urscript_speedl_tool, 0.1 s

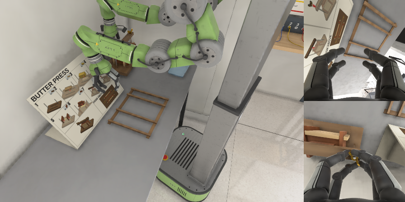R -217 651 1012, 1 100 0, -19 0 -98, 0, tips 17 -17 146, 18 -1 144, -18 17 148, -18 4 142. L -195 659 694, 26 96 -10, 97 -26 -2, 46, tips 18 30 146, 18 -31 147, -18 -31 146, -18 31 146. Base. Camera 819, 0 74 68, 100 0 0

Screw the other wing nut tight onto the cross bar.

speedl(in_tool([0.000, 0.000, 0.000, 0.00, 0.00, 0.00]), a=5) # right
rq_move(251) # right
set_thumb([-0.001, -0.015, 0.001]) # right
set_index([0.000, 0.013, 0.001]) # right
set_middle([0.000, 0.013, -0.004]) # right
set_ring([0.000, -0.011, 0.004]) # right
speedl(in_tool([0.000, 0.000, 0.000, 0.00, 0.00, 0.00]), a=5) # left
rq_move(163) # left
set_thumb([0.000, 0.000, 0.000]) # left
set_index([0.000, 0.000, 0.000]) # left
set_middle([0.000, 0.000, 0.000]) # left
set_ring([0.000, 0.000, 0.000]) # left
set_base([0.000, 0.000, 0.00])
